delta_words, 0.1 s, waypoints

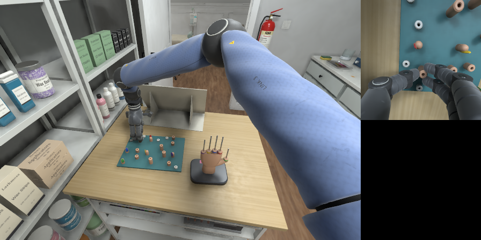R -226 637 674, 0 100 -6, -6 -6 -100, 6, tips 0 -14 176, 15 15 178, -15 14 178. Camera 1569, 0 62 79, 100 0 0

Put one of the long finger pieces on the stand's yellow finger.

R up 10 close 6t500504498i500495498m500498500
